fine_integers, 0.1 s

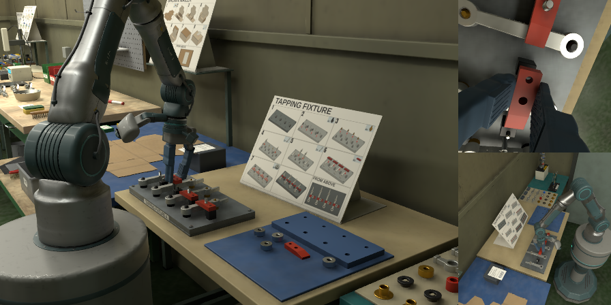R 412 234 74, -15 2 -99, -98 11 15, 22. Base. Camera -344 -984 560, 60 75 -28, 78 -63 -3
41237,23375,7433,20201,-22639,-1708,2150,0,0,0

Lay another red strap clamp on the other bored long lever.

41378,23381,6698,20215,-22644,-1712,0,-21,4,0
